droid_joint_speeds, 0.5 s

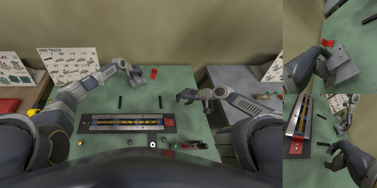R joints 88 76 -121 103 102 -38 -59, 363 -270 132, 0 0 -100, 50 87 0, 32, tips 15 23 125, 24 70 126, 7 70 125, -10 40 66, -21 39 60. L joints 17 56 -78 45 81 -43 -50, 614 41 73, 10 5 -99, -43 90 0, 40, tips 15 -18 124, 24 -74 125, 7 -74 126, -10 -42 56, -22 -42 51. Torso joints 754. Base. Head 0 62. Camera 100 -1 746, 47 0 -89, 0 -100 0

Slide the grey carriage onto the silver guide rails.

[0.04, 0.00, -0.01, 0.02, 0.01, 0.00, -0.03, 0.66, 0.000, 0.000, 0.000, 0.000, 0.000, 0.000, 0.000, 0.000, 0.000, 0.000, 0.000, 0.000, 0.000, 0.000, 0.000, 0.03, 0.00, -0.03, 0.07, -0.04, 0.01, 0.06, 0.73, 0.000, 0.000, 0.000, 0.000, 0.000, 0.000, 0.000, 0.000, 0.000, 0.000, 0.000, 0.000, 0.000, 0.000, 0.000, 0.000, -0.083, -0.071, 0.001, 0.00, 0.00]
